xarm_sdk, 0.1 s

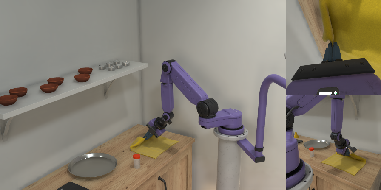R 369 -304 45, 48 -47 -75, -53 52 -67, 5. Camera 663 1489 896, -15 -94 -31, -99 16 -3
arm.set_servo_cartesian([369.4, -303.8, 45.4, -138.2, 0.0, -134.6])
arm.set_gripper_position(43)

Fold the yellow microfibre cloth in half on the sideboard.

arm.set_servo_cartesian([361.7, -296.0, 46.0, -133.4, 0.1, -134.6])
arm.set_gripper_position(0)
